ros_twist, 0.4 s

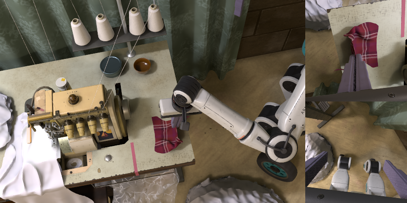R 367 63 240, 0 0 -100, 0 -100 0, 128. L 357 545 86, 15 4 -99, 71 69 14, 2. Camera 59 939 1174, 33 -34 -88, -81 -58 -8

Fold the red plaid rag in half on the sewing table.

right_twist: {linear: {x: 0.000, y: 0.000, z: 0.000}, angular: {x: 0.00, y: 0.00, z: 0.00}}
right_gripper: {position: 0.128}
left_twist: {linear: {x: 0.005, y: 0.011, z: 0.003}, angular: {x: -0.06, y: 0.07, z: 0.00}}
left_gripper: {position: 0.000}
